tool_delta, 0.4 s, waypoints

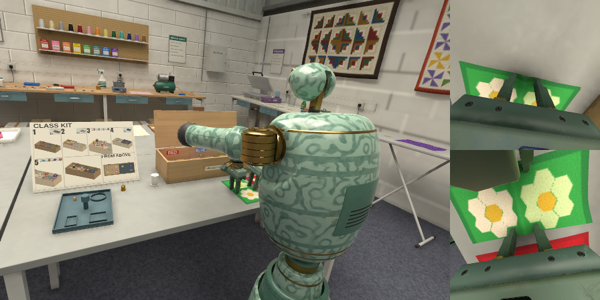R 199 554 1150, -13 99 -7, -49 0 87, 36. L 104 555 1096, 3 100 2, -50 0 87, 39. Base. Camera 1368, 3 31 95, 99 -10 0

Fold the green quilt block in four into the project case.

R499500503500500500490 L500500504500500500491 B500500500
